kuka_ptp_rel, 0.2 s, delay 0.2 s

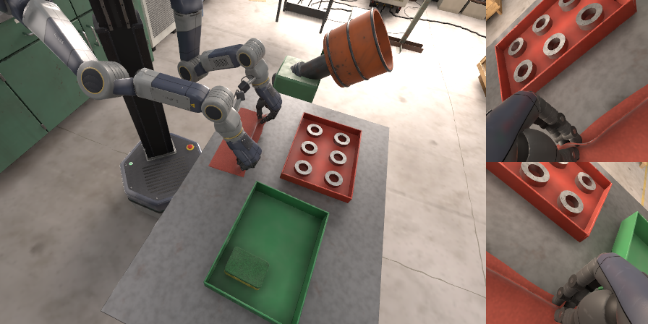R joints -35 66 -37 27 30 -62 6, 535 237 876, -13 -12 -98, 69 70 -18, 0, tips 14 39 125, 25 51 126, 6 50 127, -10 43 56, -22 42 51. L joints 17 7 13 113 -8 -94 13, 381 383 875, -12 -12 -98, -70 -70 17, 0, tips 14 -38 125, 25 -50 125, 7 -50 127, -10 -43 56, -22 -42 51. Torso joints 611. Camera 924 19 1511, -50 28 -82, 40 92 7

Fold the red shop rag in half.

R: PTP_REL {A1 -0.06, A2 0.06, A3 0.01, A4 -0.14, A5 0.01, A6 0.05, A7 -0.02}
L: PTP_REL {A1 0.03, A2 0.04, A3 0.02, A4 -0.07, A5 0.03, A6 0.02, A7 -0.04}
